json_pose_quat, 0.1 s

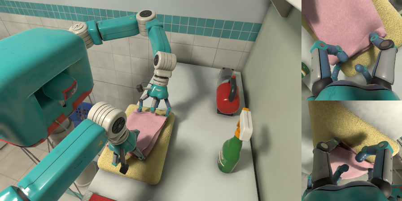R 444 -108 66, 7 25 -97, -97 26 -1, 113, tips 0 -46 126, 19 0 91, 0 80 120, -19 0 91. L 469 82 70, -6 -42 -90, -100 -2 8, 90, tips 0 59 123, 19 0 91, 0 -45 123, -20 0 90. Camera 609 -388 568, -23 72 -66, 95 31 0
{"right": {"position": [0.444, -0.108, 0.066], "rotation": [0.105, -0.603, 0.787, 0.076], "gripper": 0.113, "thumb": [0.000, -0.046, 0.126], "index": [0.019, 0.000, 0.091], "middle": [0.000, 0.080, 0.120], "ring": [-0.019, 0.000, 0.091]}, "left": {"position": [0.469, 0.082, 0.070], "rotation": [0.177, 0.703, -0.677, 0.127], "gripper": 0.090, "thumb": [0.000, 0.059, 0.123], "index": [0.019, 0.000, 0.091], "middle": [0.000, -0.045, 0.123], "ring": [-0.020, 0.000, 0.090]}}

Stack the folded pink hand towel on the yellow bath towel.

{"right": {"position": [0.445, -0.108, 0.068], "rotation": [0.116, -0.605, 0.785, 0.062], "gripper": 0.111, "middle": [0.000, 0.078, 0.121]}, "left": {"rotation": [0.176, 0.704, -0.676, 0.128], "gripper": 0.089, "thumb": [0.000, 0.058, 0.123], "index": [0.019, 0.000, 0.092]}}
